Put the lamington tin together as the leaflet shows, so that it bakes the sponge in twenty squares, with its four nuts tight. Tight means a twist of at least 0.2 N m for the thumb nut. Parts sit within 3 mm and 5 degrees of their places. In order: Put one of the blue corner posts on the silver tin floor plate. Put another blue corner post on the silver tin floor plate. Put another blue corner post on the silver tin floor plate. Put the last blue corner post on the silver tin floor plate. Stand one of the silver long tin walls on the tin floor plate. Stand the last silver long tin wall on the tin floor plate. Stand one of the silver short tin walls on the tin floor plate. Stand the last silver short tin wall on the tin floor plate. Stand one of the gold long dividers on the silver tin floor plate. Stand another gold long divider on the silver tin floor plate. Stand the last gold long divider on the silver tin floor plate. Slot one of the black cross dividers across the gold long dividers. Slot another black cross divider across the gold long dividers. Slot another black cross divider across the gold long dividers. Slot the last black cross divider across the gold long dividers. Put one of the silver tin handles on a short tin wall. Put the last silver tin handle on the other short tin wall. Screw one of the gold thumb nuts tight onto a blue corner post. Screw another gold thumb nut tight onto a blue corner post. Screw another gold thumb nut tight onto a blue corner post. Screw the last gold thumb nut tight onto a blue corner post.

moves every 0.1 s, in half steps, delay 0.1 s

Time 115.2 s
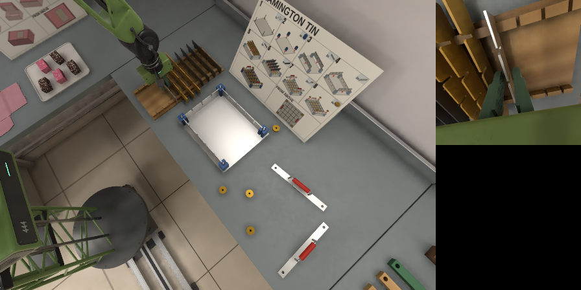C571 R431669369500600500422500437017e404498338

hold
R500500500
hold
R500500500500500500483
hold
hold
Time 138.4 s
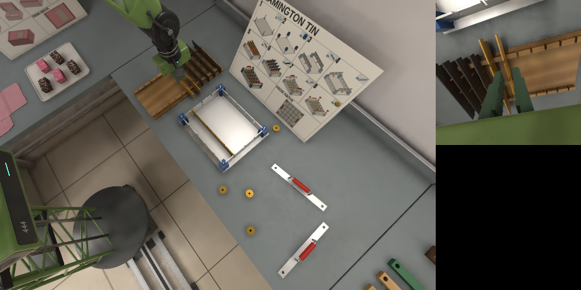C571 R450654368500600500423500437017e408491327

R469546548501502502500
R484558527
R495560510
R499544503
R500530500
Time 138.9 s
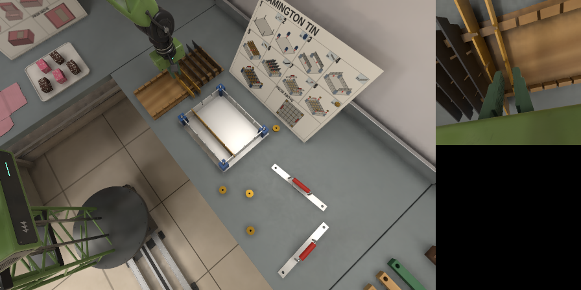C571 R443667379499600500422499437017e407502339

R502514499
hold
hold
hold
R500500500500500500483
hold
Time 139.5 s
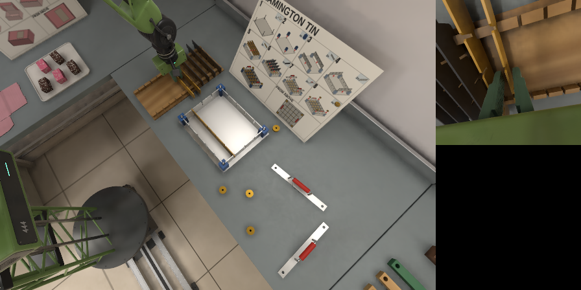C571 R443669379500600500422500437017e408504340

hold
hold
hold
hold
hold
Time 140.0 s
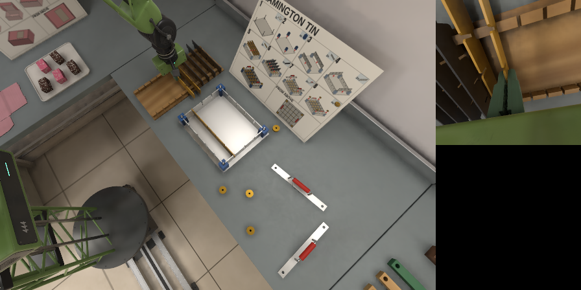C571 R443670379499600500422499437002e408504340

hold
R501488502
R501476502
R501458502
R501442502
R500420500
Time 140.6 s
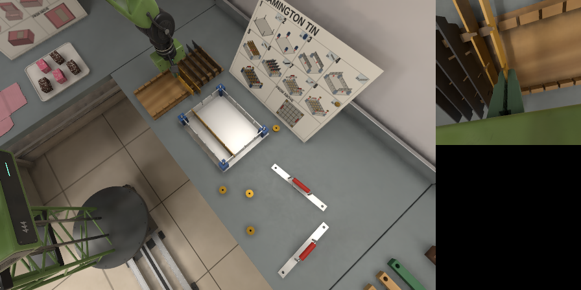C571 R443663380500600500422500437002e406500338

R504412495
R524432471
R545462443500498500500
R560486429
R561492428
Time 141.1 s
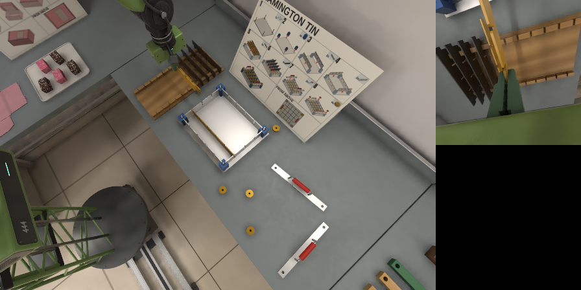C571 R451647369500600501423500437002e406488324

R561498428
R560502427
R562502426
R562500426
R563500427500498500500
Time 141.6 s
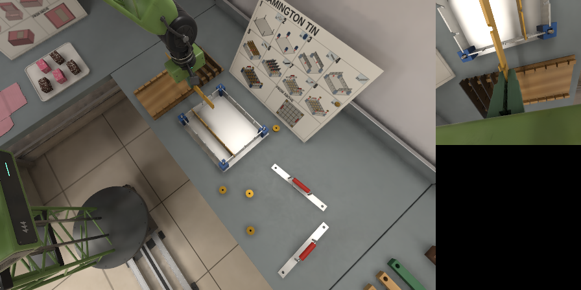C571 R466647352500600501423500437002e415487314

R563500427
R562500426
R562498426
R560504427
R556514434
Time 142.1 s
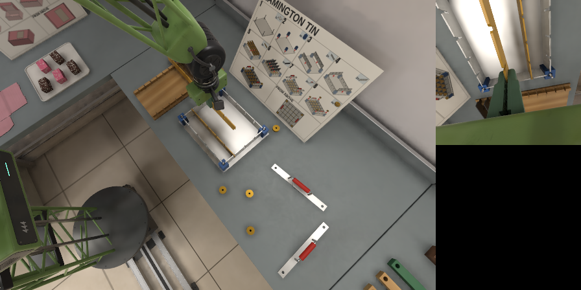C571 R484647330499600501423500436002e427489298

R537534458499498498500
R516548480
R502546496
R500530500
R500514500
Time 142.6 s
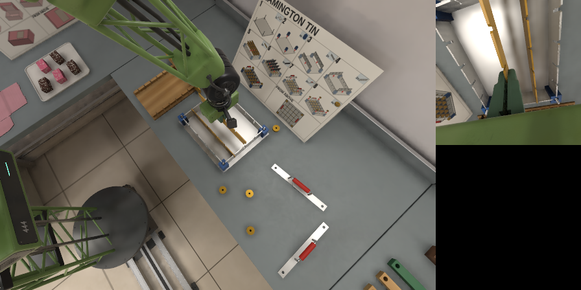C571 R489657324500600500424500435002e434496296

hold
hold
hold
hold
R498502501
R498506501
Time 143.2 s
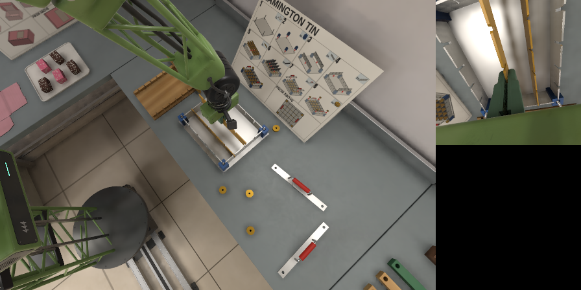C571 R489658324500600500424500435002e435496296

R498510501
R500510500
R500510500
R500512500
R500514500
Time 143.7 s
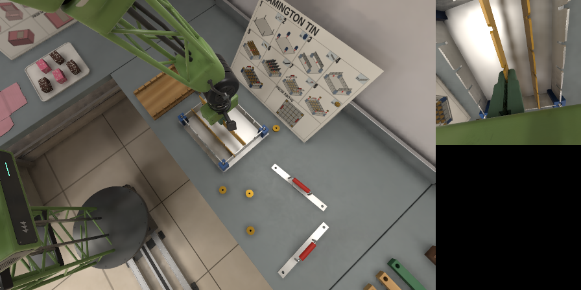C571 R489660325500600500424500435002e436498297

R500514500
R500514500
R500512500
R500510500
R500510500
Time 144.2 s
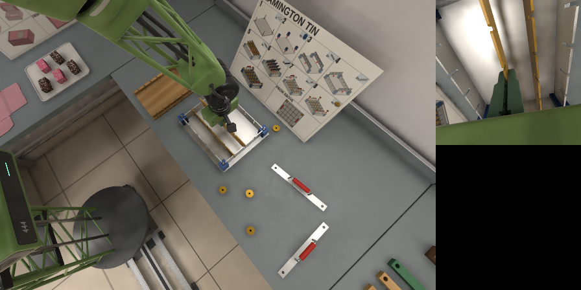C571 R489664325500600500424500435002e438500298

R500508500
R500506500
hold
hold
R500500500
hold
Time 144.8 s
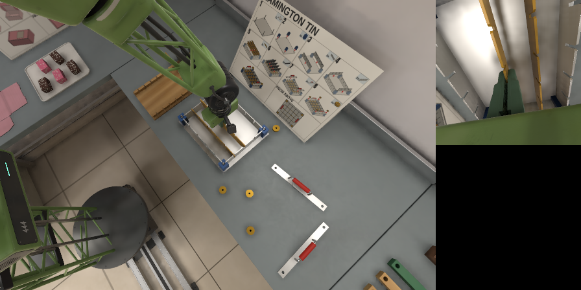C571 R489666325500600500424500435002e438502298

hold
R500504500
R500508500
R500512500
R499512498
R499510498
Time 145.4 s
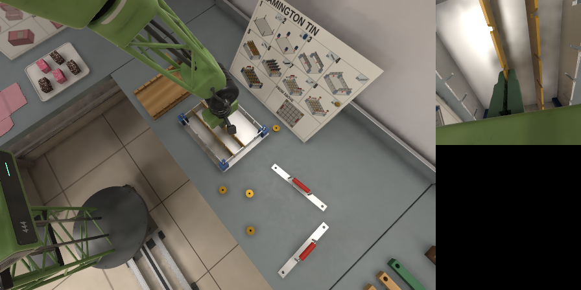C571 R489668324500600500424500435002e439503299

R500508500
R500506500
R500504500
R500502500
hold
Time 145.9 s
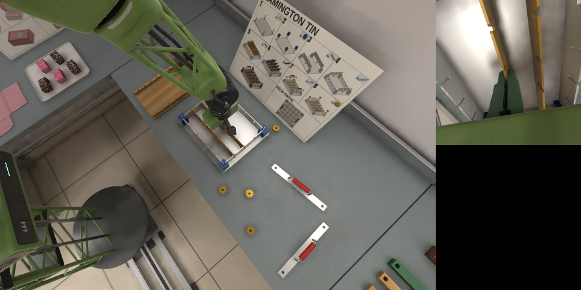C571 R489669324500600500424500435002e440504299

hold
R500502500500500500514
R500502500500500500511
hold
hold
hold
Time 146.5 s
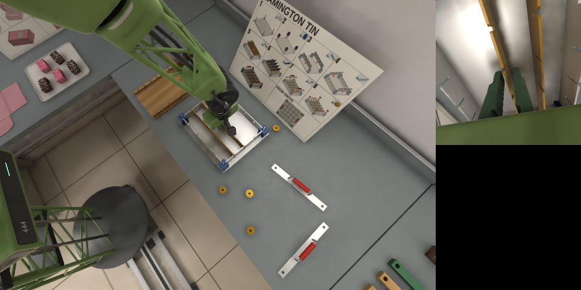C571 R489670324500600500424500435017e440505299

hold
hold
R500488500
R500476500
R500458500
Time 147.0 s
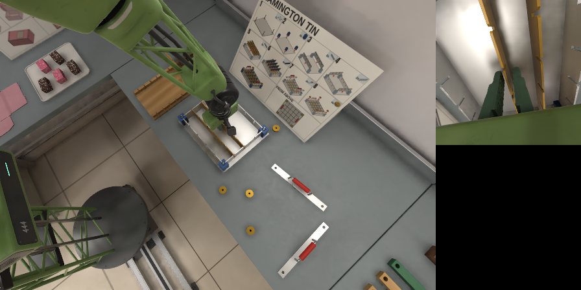C571 R489668324500600500424500435017e439503298

R498448504
R487440520
R472446539
R462468559
R453490572498502501500
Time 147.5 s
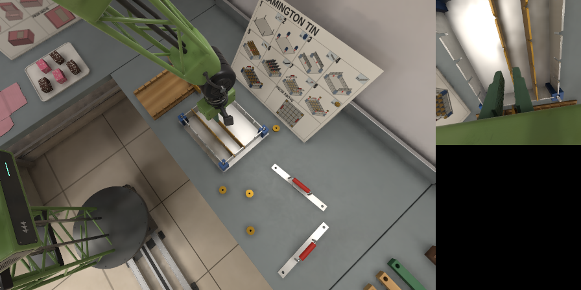C571 R485655330500600501424501435017e430494301

R447502578
R446500579
R445498577
R447500578
R447500578
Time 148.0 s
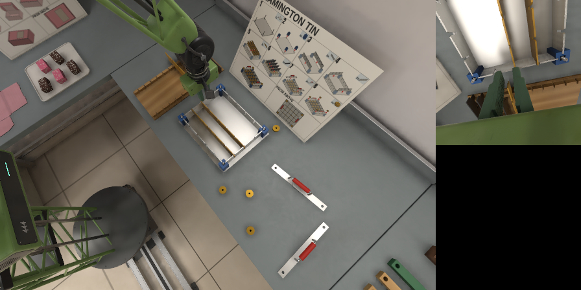C571 R471654351500600500423500436017e420494315

R447500578503502501500
R447500578
R449500577
R447500578500500500500
R448504575
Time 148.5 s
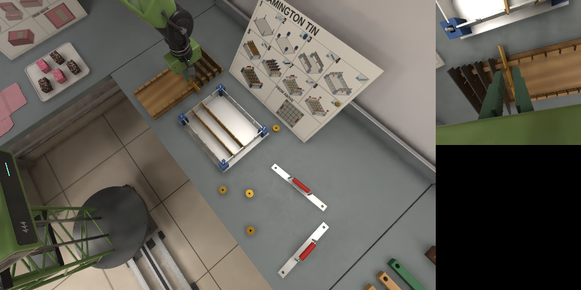C571 R459654370500600501423500437017e412494326

R457524563
R469548548500502500500
R484560527
R495558510
R500544500
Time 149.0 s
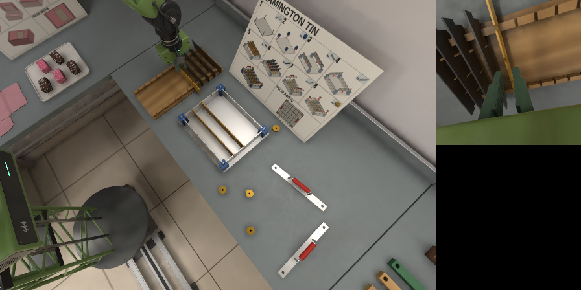C571 R449664384500600500422500437017e408504339

R502532499
R499516498
hold
R500500500
hold
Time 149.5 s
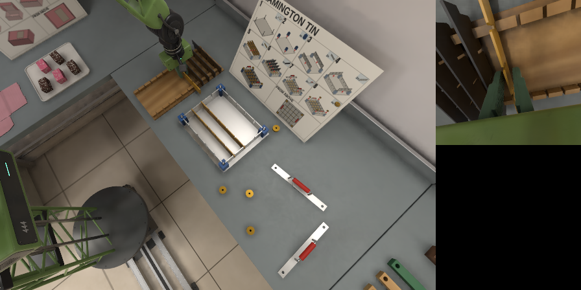C571 R449670384500600500422500437017e410507341

hold
hold
R500498500500500500483
hold
R500500500
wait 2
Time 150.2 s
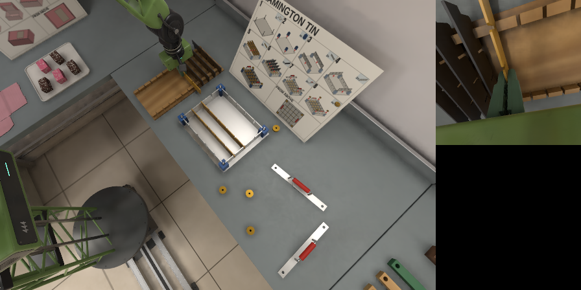C571 R449670384500600500422500437003e410507341

hold
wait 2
R500490500
R500476500
R499458498
R499442498
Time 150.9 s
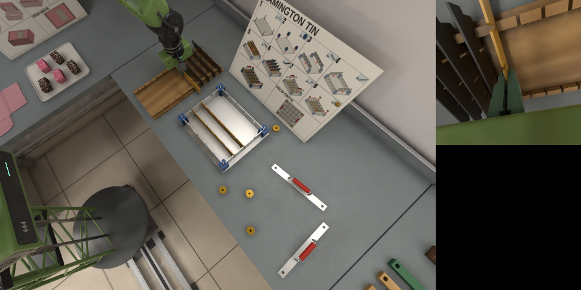C571 R449667384500600500422500437002e409505340

R500424500
R505414497
R526432474
R551458449
R563482435
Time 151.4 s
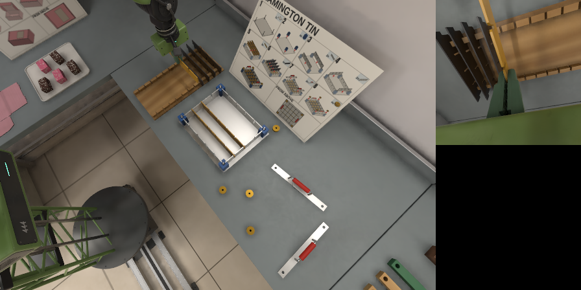C571 R452648381500600500422500437002e406492329

R563494432500498500500
R565500431
R568502431
R567500430
R565502431500498500500
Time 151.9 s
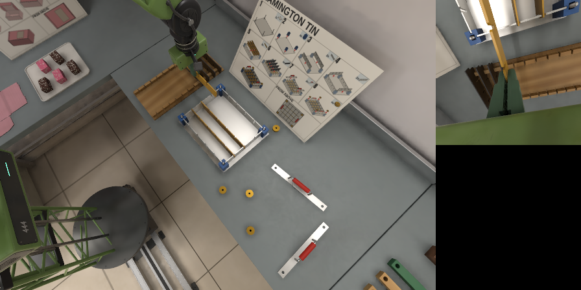C571 R470647362500600500423500437002e417491316

R565500431
R566498432
R566498432
R567502430
R565506431
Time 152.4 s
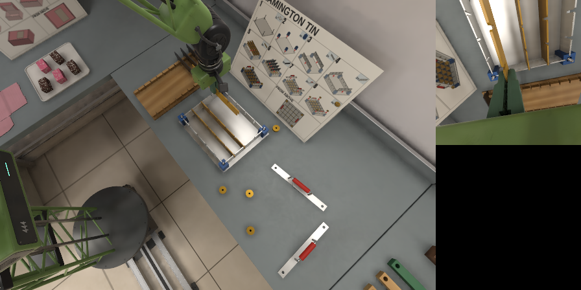C571 R487647344499600501423500436002e428493304

R561514436
R538534459
R516548480
R503544498499498498500
R499530498
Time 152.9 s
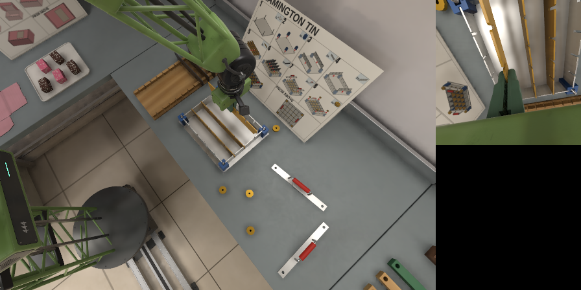C571 R498655332500600500423500436002e437500299

R500516500
R500504500
hold
hold
hold
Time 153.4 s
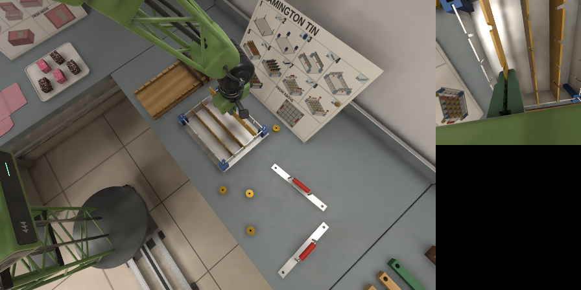C571 R498658332500600500424500435002e437501300

R500502500
R500506500
R500510500
R498512501
R498512501
R500512500
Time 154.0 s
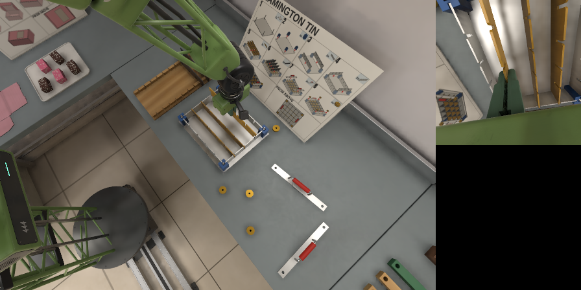C571 R498660332500600500424500435002e438503300

R502514499
R500514500
R500514500
R500510500
R500510500
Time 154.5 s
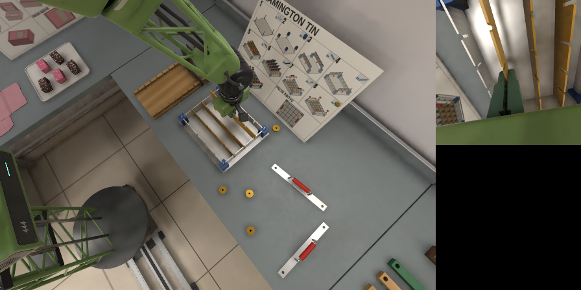C571 R498664332500600500424500435002e440506301

R500508500
R500508500
R500506500
R500504500
hold
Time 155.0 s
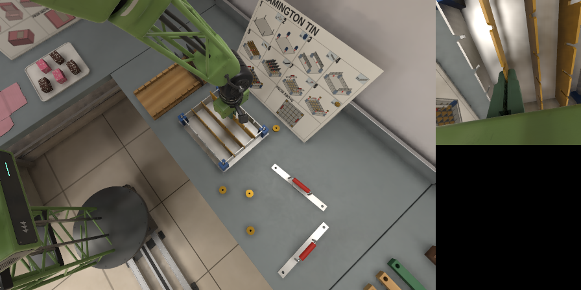C571 R498666332500600500424500435002e441507302

hold
R500504500
R500508500
R500512500
R500512500
R500510500
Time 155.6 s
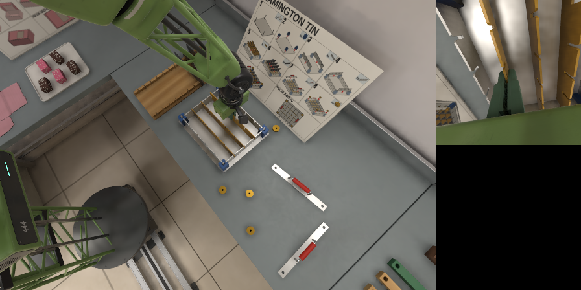C571 R498668332500600500424500435002e442508302

R500510500
hold
R500504500
hold
hold
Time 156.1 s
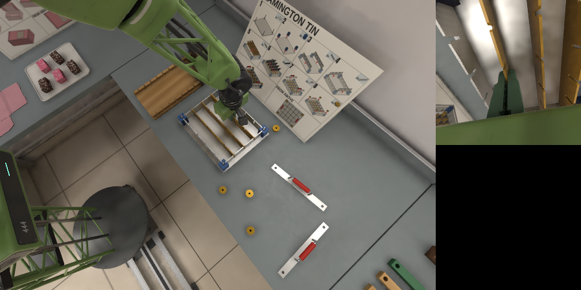C571 R498669332500600500424500435002e442509302

R500502500500500500514
R500502500500500500511
hold
hold
hold
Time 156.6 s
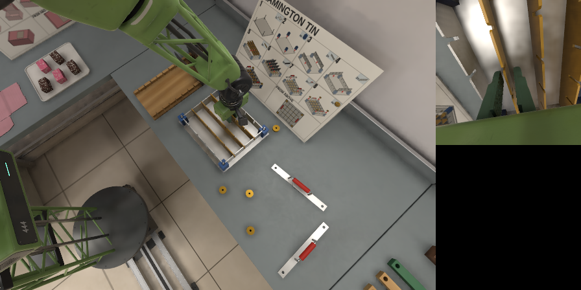C571 R498670332500600500424500435020e442510302

hold
hold
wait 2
R500490500
R500476500
R500460500
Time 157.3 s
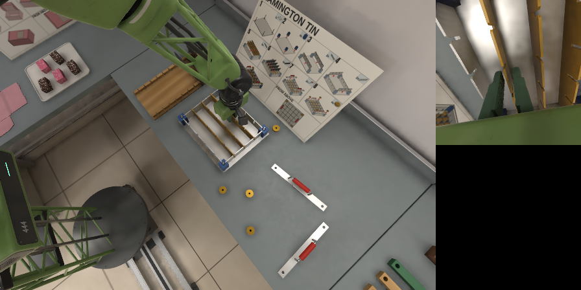C571 R498667332500600500424500435017e441508302

R498450501
R488442515
R477444531
R461466551
R451488564
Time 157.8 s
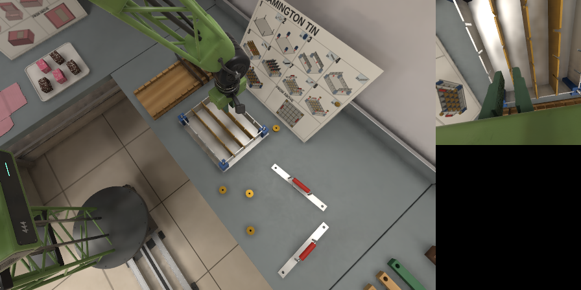C571 R493654338500600500424500435017e433499303

R446498572
R444498573500502500500
R444500573
R446502572
R446500572
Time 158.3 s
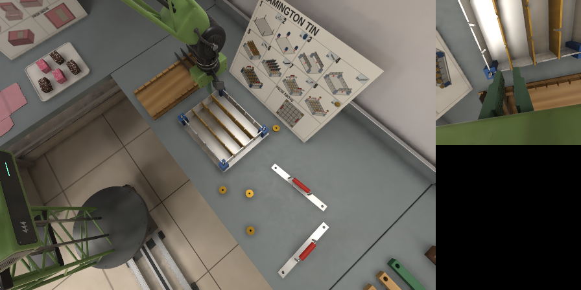C571 R479654358500600500423500436017e424498316

R445498570
R444498573501502502500
R446500572
R448500571
R448500571500500500500
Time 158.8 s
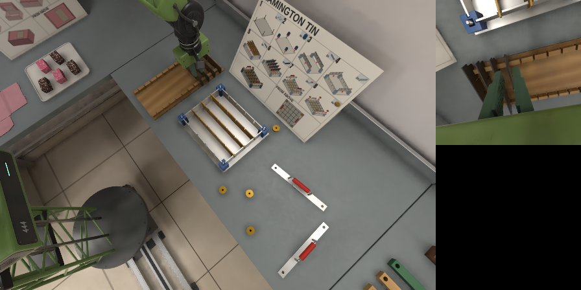C571 R464654377500600500422500437017e414498329

R446502572
R448506571
R458526557
R469550541
R482562521
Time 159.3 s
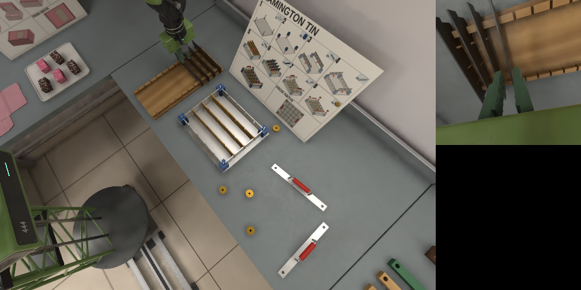C571 R452659393500600500422500437017e407504341

R493556507
R500542500
R502530499
R499516498
hold
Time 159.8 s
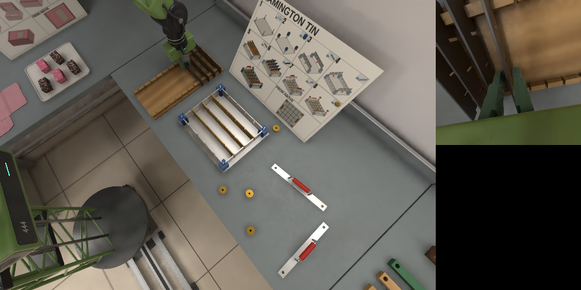C571 R451670394500600500422500437017e409511345

R500498500
hold
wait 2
R500500500500502500483
hold
R500500500500500500500
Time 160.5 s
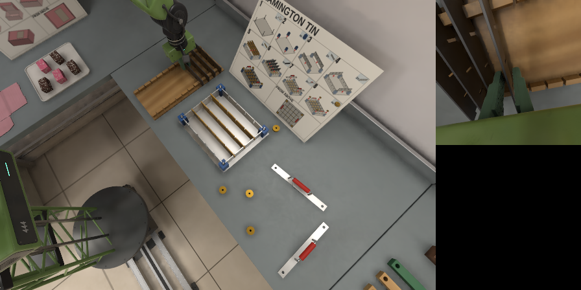C571 R451670394500600500422500438009e409511345

hold
hold
hold
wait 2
R500496500
R500490500
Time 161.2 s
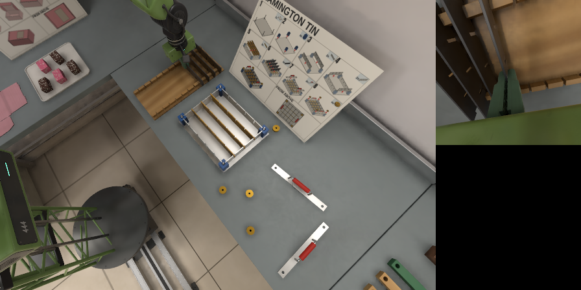C571 R451669394500600500422500437002e409510345

R500480500
R500472500
R500464500
R500460500
R500458500
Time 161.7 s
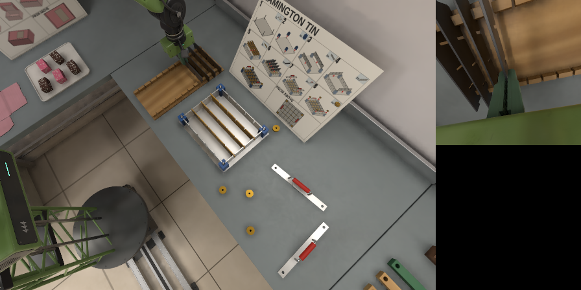C571 R451663394500600500422500437002e407507343

R500458500
R500458500
R502458499
R503460493500502500500
R509466487500506500500
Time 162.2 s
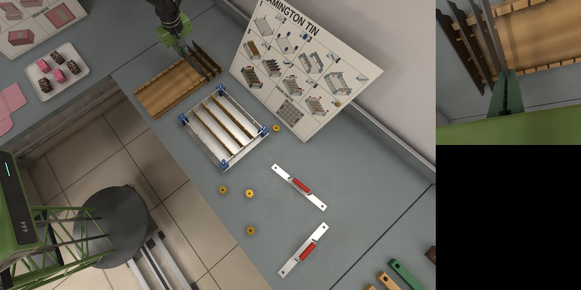C571 R451651394500600500422500437002e404499339

R514476477500518500500
R519484469500528500500
R521494466500532500500
R523498465498532501500
R522500463498534501500
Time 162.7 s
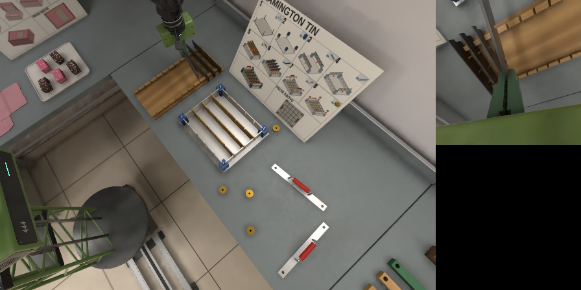C571 R456647385500600500409500458002e406494332

R520500464500534500500
R520500464499534498500
R523498465499534498500
R523498465500534500500
R522498463500532500500
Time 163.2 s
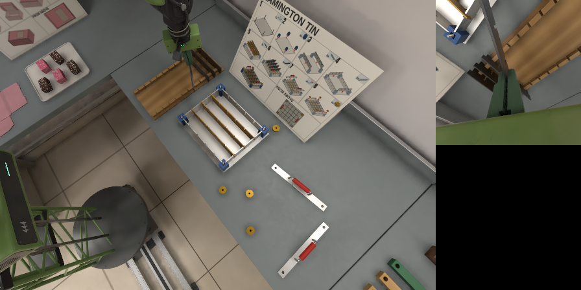C571 R462647376500600500401500489002e410493326

R522498463500532500500
R522498463500534500500
R523500462500534500500
R523502462500534500500
R521500466500534500500
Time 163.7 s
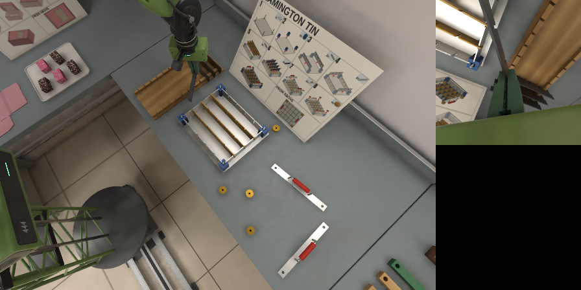C571 R467647367500600500401500517002e414492321

R521500466500532500500
R523500465500532500500
R524500463500534500500
R523500462500534500500
R522500463500534500500
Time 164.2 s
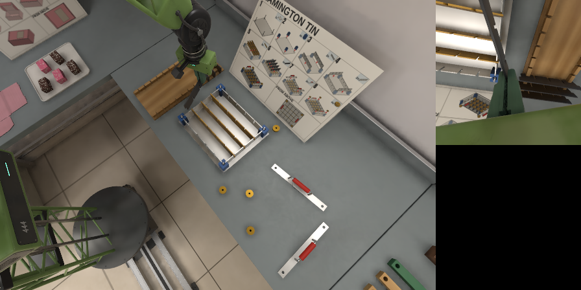C571 R474647357500600501411500546002e418491315

R520500464498534501500
R522500463498532501500
R522500463500532500500
R520502464499532498500
R521508466499522498500
